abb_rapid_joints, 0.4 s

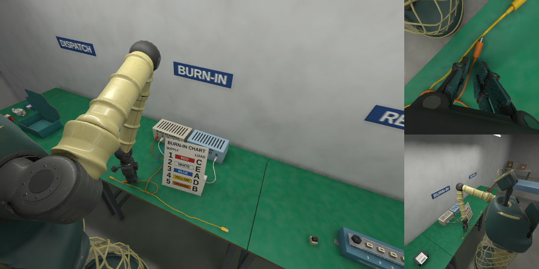R joints 108 5 18 125 -129 -24 28, 478 -107 26, 0 0 -100, 97 25 0, 20. Torso joints 827. Base. Camera -126 -536 945, 76 4 -65, 10 -99 5
MoveAbsJ [108.4,5.3,18.1,124.9,-128.5,-24.1,27.7], vmax, fine, tool0;
g_MoveTo 20.1;
Set_torso [826.6];
Set_base [0.0,0.0,0.0];

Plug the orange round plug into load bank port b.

MoveAbsJ [107.5,5.4,18.3,124.3,-128.9,-24.5,27.8], vmax, fine, tool0;
Set_base [0.2,0.0,0.0];
